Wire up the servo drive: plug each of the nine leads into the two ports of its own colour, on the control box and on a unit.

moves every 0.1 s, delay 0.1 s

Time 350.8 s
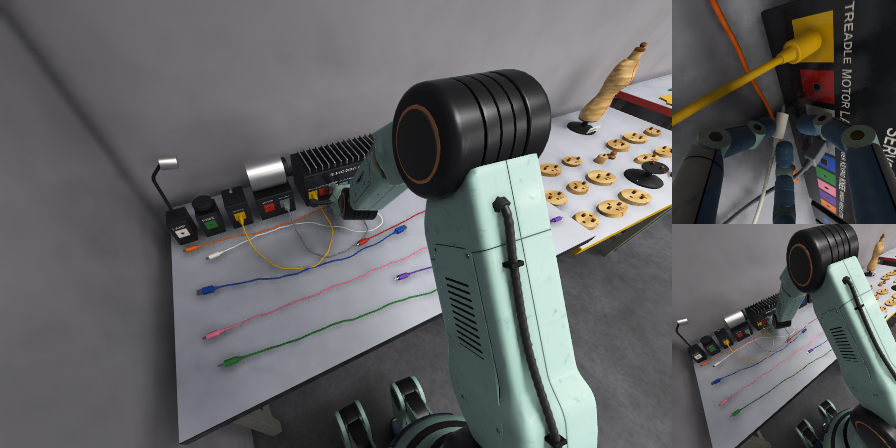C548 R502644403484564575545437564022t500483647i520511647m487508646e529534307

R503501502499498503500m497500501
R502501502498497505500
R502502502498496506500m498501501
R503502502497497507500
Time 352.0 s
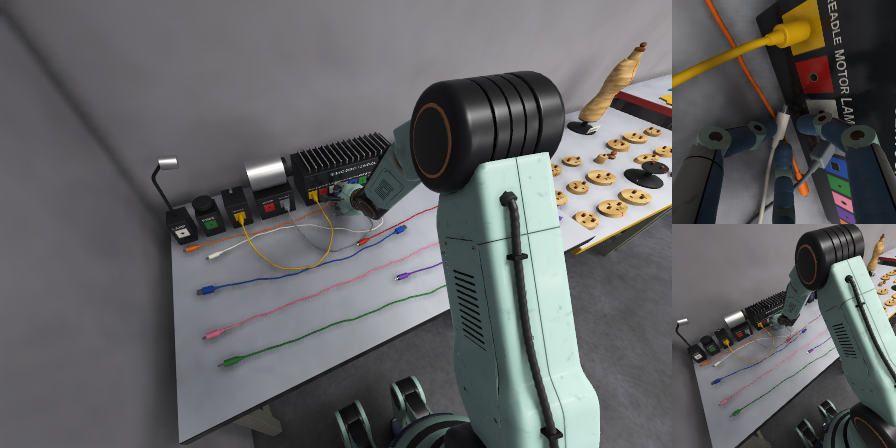C548 R504645404467565568550451571023t500484646i520511647m484509647e534535310

Rt500494502m502500499
Rt500494503m503500499
Rt500494503m502500499
R500502500500500500500
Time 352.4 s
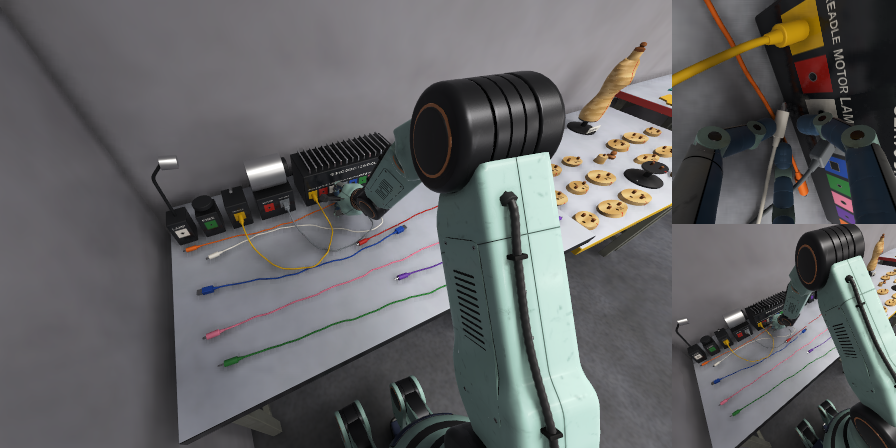C548 R504645404467565569550451571023t500483646i520511647m484509647e534535310

hold
hold
Rt500495502
Rt500505501m506497500
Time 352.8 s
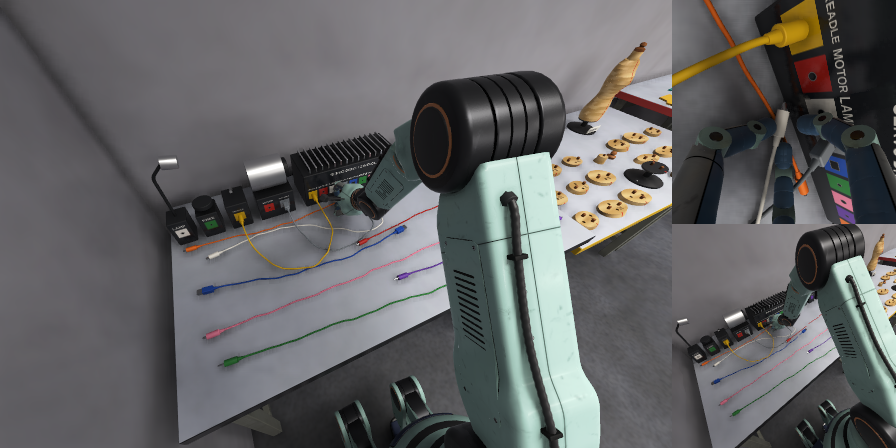C548 R504645404467565569551451571023t500483647i520511647m484509647e534535310

Rt500509501
Rm507497500
Rt500510498m509496498
Rt500507497m510493497
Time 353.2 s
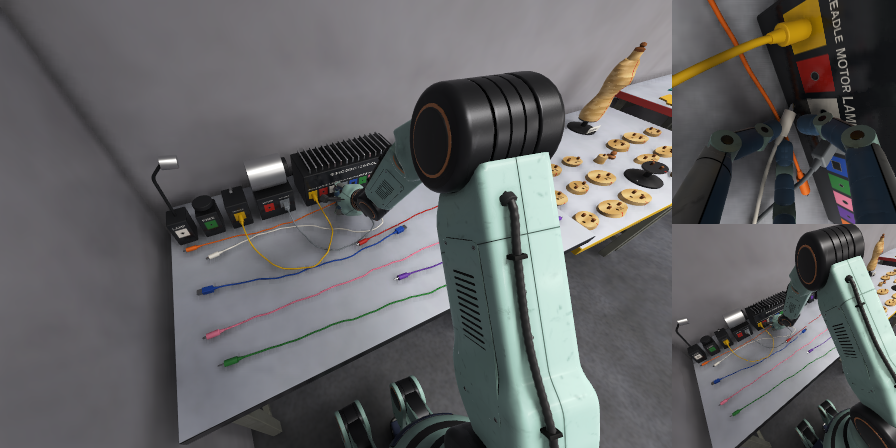C548 R504645404467565568551451571018t500489648i520511647m486509648e534535310

Rt500505495m510492495
Rt500498497
Rt500493498m509492495
Rt500494498
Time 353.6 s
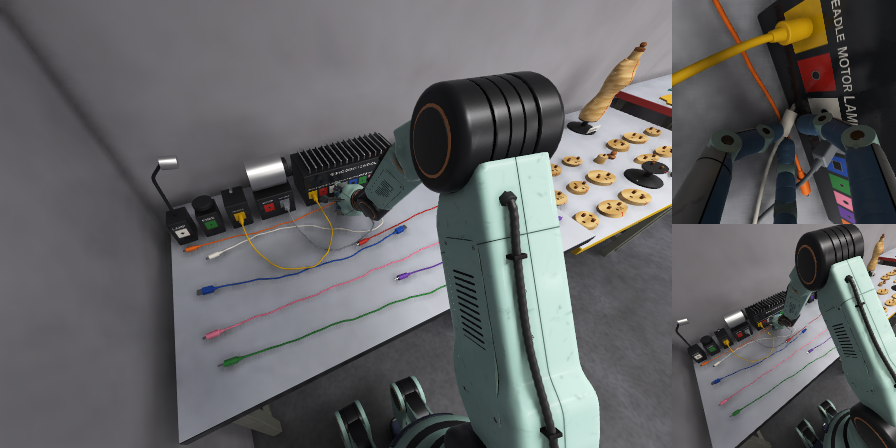C548 R504646404467565568550451571015t500490646i520511647m490508648e534535310

hold
hold
Rt500507502
hold
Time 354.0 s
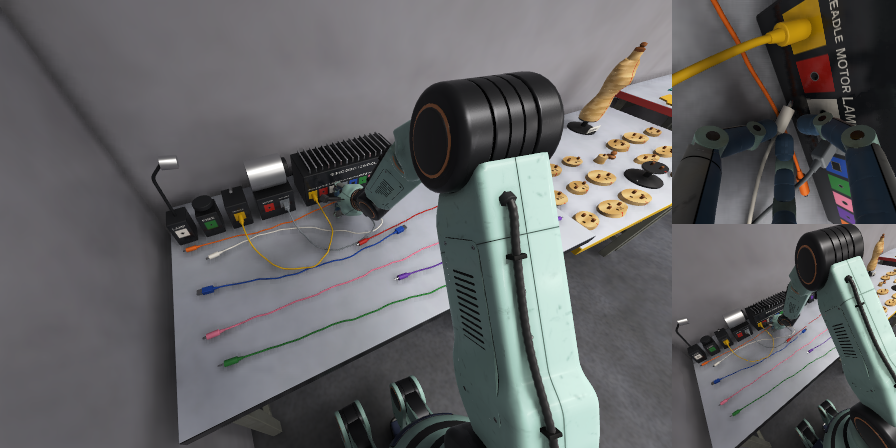C548 R504645404467565569550451571014t500484644i520511647m495503645e534535310

R499500501m500499500
Rt500503500m501496498
Rt500501500
hold
